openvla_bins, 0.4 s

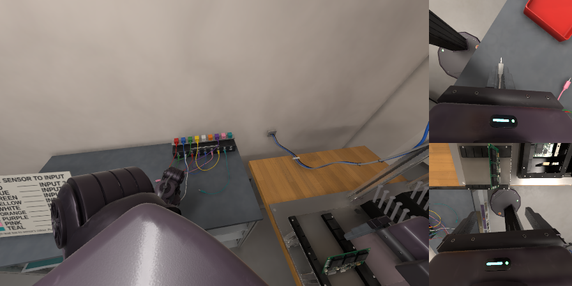R 300 232 254, 0 70 71, 24 69 -68, 110. L -229 309 678, -31 83 45, -62 -54 57, 11. Base. Head 42 45. Camera 1592, 0 -70 -71

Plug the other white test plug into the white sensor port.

128 128 128 128 128 128 255 134 104 131 137 154 171 1 128 128 128 128 128
